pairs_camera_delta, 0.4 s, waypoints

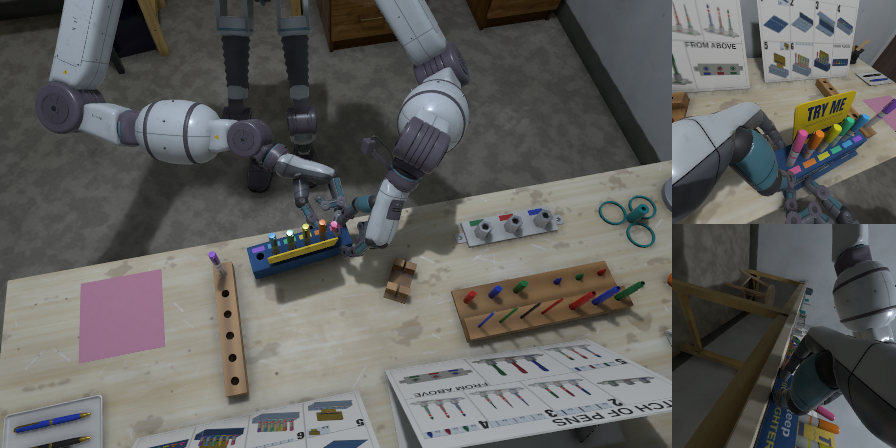R -19 -5 1079, 27 96 -9, 96 -26 10, 8, tips 21 38 153, 23 78 154, 9 55 93. L 19 19 1017, -60 23 77, -11 -97 21, 24, tips 20 -29 154, 23 -92 155, 9 -56 78. Base. Camera 987, 1 -44 -90

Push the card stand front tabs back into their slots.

R: position x=+2 y=+7 z=-3 rotation rx=-0.1 ry=+0.0 rz=+0.1 grip=+6 thumb thumb_x=-2 thumb_y=-3 thumb_z=+0 index index_x=-2 index_y=+8 index_z=+2 middle middle_x=+0 middle_y=-1 middle_z=+0 | L: position x=-5 y=-3 z=+10 rotation rx=+0.9 ry=+0.2 rz=+0.6 grip=-15 thumb thumb_x=+3 thumb_y=-27 thumb_z=-8 index index_x=+3 index_y=+33 index_z=-9 middle middle_x=+0 middle_y=+0 middle_z=+0 | base forward=+0 left=+0 turn_left=+0.0
